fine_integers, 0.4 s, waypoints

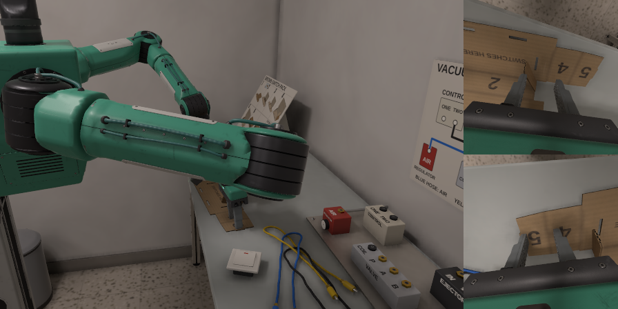R 490 -157 16, 10 -1 -99, 12 99 0, 42. L 522 118 69, 21 -3 -98, 12 99 0, 46. Base. Camera 117 -922 541, 40 84 -36, 91 -42 1
48994,-15703,1558,1763,30312,-66,4218,52160,11753,6912,1715,29246,-245,4627,0,0,0

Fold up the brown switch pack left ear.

48788,-15764,576,1742,30384,-50,4219,52296,11533,3937,1737,29309,-196,3993,4,3,5
